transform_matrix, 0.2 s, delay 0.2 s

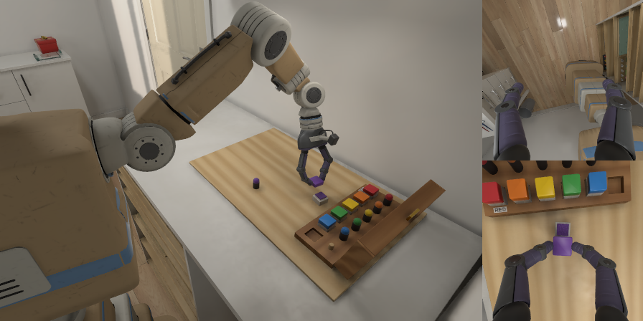R 39 -706 70, -34 -1 -94, -9 100 2, 27, tips 0 -23 146, 0 21 146. L 454 279 249, 0 0 -100, 0 -100 0, 126, tips 0 75 146, 0 -74 147. Base. Camera -452 -269 577, 75 -32 -58, -40 -92 -1
right matrix: -0.935 -0.090 -0.344 0.039 -0.093 0.996 -0.008 -0.706 0.343 0.024 -0.939 0.070; gripper: 0.027; thumb: 0.000 -0.023 0.146; index: 0.000 0.021 0.146
left matrix: 1.000 0.000 -0.003 0.454 0.000 -1.000 0.002 0.279 -0.003 -0.002 -1.000 0.249; gripper: 0.126; thumb: 0.000 0.075 0.146; index: 0.000 -0.074 0.147
base: 0.000 0.000 0.000

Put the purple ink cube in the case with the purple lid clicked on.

right matrix: -0.934 -0.093 -0.344 0.015 -0.096 0.995 -0.009 -0.708 0.344 0.025 -0.939 0.062; gripper: 0.011; thumb: 0.000 0.000 0.136; index: 0.000 -0.009 0.132
left matrix: 1.000 0.000 -0.003 0.453 0.000 -1.000 0.001 0.279 -0.003 -0.001 -1.000 0.250
